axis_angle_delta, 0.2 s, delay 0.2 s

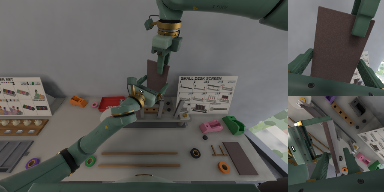R 465 -74 464, -1 -1 -100, 82 -57 0, 34. L 468 -51 392, 82 -57 0, -57 -82 1, 99. Base. Head 0 47. Camera 122 0 670, 68 0 -73, 0 -100 0

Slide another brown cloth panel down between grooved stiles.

right position: 0.0 0.0 0.0; gripper: 0.0
left position: 0.0 0.0 0.0; gripper: 8.9
